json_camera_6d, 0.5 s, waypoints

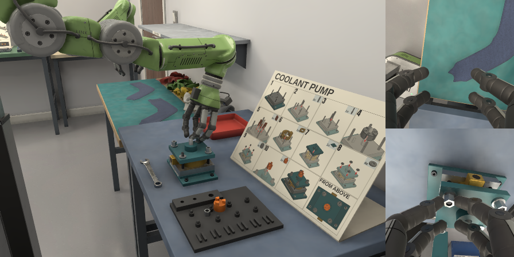R 5 19 973, -30 94 16, 54 31 -78, 11, tips 18 -14 147, 18 13 147, -18 14 146, -18 -12 147. L -277 -252 1447, 1 93 38, 86 -20 47, 55, tips 19 35 146, 18 -36 146, -18 -35 147, -18 35 146. Base. Camera 481, -1 -93 -38
{"right": {"position": [0.005, 0.019, 0.973], "rotation": [0.787, 0.150, 0.599, 0.537, 0.311, -0.784], "gripper": 0.011, "thumb": [0.018, -0.014, 0.147], "index": [0.018, 0.013, 0.147], "middle": [-0.018, 0.014, 0.146], "ring": [-0.018, -0.012, 0.147]}, "left": {"position": [-0.277, -0.252, 1.447], "rotation": [-0.514, -0.318, 0.797, 0.858, -0.204, 0.472], "gripper": 0.055, "thumb": [0.019, 0.035, 0.146], "index": [0.018, -0.036, 0.146], "middle": [-0.018, -0.035, 0.147], "ring": [-0.018, 0.035, 0.146]}, "base": [0.000, 0.000, 0.000]}

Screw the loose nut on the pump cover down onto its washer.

{"right": {"position": [0.005, 0.015, 0.984], "rotation": [0.855, 0.477, -0.205, -0.399, 0.351, -0.847], "gripper": 0.000, "thumb": [0.018, 0.003, 0.139], "index": [0.018, -0.007, 0.137], "middle": [-0.018, -0.005, 0.138], "ring": [-0.018, 0.007, 0.137]}, "left": {"position": [-0.277, -0.252, 1.446], "rotation": [-0.514, -0.319, 0.796, 0.858, -0.204, 0.472], "gripper": 0.055, "thumb": [0.019, 0.035, 0.146], "index": [0.018, -0.036, 0.146], "middle": [-0.018, -0.035, 0.147], "ring": [-0.018, 0.035, 0.146]}, "base": [0.000, 0.000, 0.000]}
